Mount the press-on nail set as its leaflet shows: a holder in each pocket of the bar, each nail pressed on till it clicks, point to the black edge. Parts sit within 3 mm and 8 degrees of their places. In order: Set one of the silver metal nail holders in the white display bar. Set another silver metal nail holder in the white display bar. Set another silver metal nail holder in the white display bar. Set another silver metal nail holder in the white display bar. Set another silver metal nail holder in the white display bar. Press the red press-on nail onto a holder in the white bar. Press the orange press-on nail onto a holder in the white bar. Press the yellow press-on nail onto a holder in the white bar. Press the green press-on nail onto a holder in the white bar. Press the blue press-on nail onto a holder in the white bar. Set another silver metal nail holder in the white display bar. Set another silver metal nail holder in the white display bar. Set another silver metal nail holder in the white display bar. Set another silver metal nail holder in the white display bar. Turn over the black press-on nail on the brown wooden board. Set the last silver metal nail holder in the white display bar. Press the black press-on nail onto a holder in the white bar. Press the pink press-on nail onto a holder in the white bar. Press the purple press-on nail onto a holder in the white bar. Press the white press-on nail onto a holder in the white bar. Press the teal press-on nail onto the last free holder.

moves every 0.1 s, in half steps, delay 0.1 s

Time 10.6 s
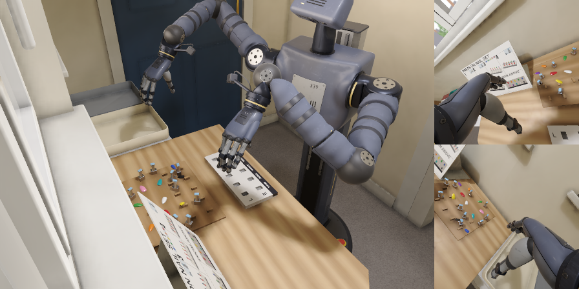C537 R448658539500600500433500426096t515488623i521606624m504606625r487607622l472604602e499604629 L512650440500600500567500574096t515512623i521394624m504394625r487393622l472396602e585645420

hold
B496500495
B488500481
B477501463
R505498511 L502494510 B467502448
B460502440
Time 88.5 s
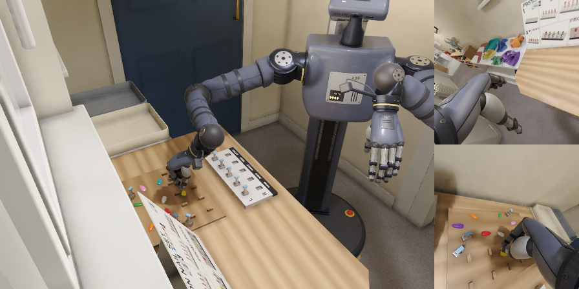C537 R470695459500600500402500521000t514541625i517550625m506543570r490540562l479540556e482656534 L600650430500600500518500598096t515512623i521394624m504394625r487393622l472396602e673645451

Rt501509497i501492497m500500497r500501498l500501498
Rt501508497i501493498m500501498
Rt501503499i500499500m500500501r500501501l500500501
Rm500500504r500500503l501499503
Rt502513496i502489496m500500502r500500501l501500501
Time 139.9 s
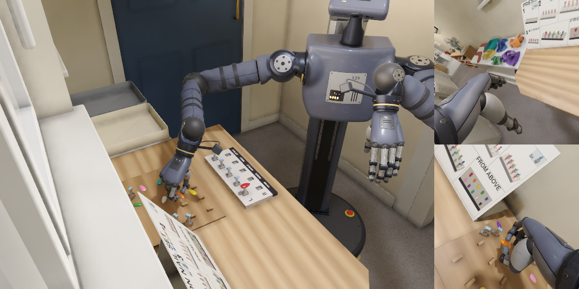C537 R471699452498600499451499413004t518533607i519559608m507545565r490542558l478541553e478652554 L600650430500600500518500598096t515512623i521394624m504394625r487393622l472396602e673645451

R538500527502462499500
R540500526500464500500
R538500527499464498500
R538500527501462497500
R538498527502462499500
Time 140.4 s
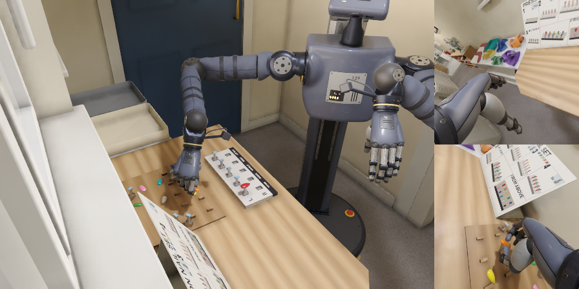C537 R482699459498600499485499401004t518533607i519559608m507545565r490542558l478541553e477641562 L600650430500600500518500598096t515512623i521394624m504394625r487393622l472396602e673645451

R538498527502464499500
R537500525501464497500
R537500525501462497500
R535500526500462500500
R537502525500462500500
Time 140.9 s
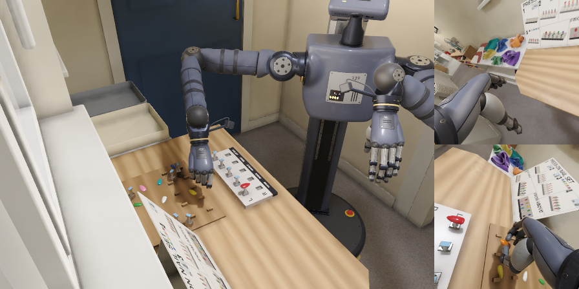C537 R492699466499600500520500402004t518533607i519559608m507545565r490542558l478541553e478633566 L600650430500600500518500598096t515512623i521394624m504394625r487393622l472396602e673645451

R539502524501462497500
R539502524501464497500
R544504526500464500500
R552504534500464500500
R562508541500470500500
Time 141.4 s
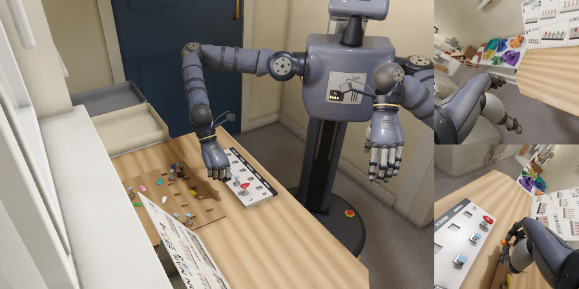C537 R505700473499600500553500415004t518533607i519559608m507545565r490542558l478541553e478630568 L600650430500600500518500598096t515512623i521394624m504394625r487393622l472396602e673645451

R565516544500480500500
R549524531502490499500
R525526517
R510518507
hold
